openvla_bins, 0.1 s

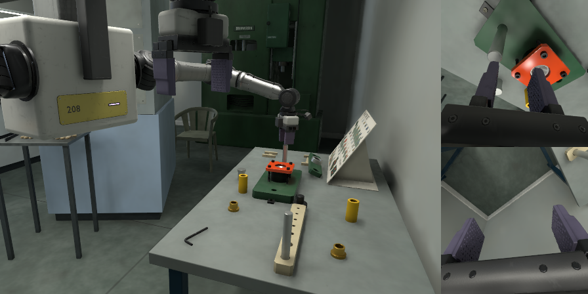R -40 -96 475, -1 97 26, 75 -16 64, 94. L 272 -30 1263, -2 97 26, 21 26 -94, 42. Base. Camera 1288, 1 -97 -26

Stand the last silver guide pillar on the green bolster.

128 128 128 128 128 128 255 125 131 109 128 128 128 113 128 128 128
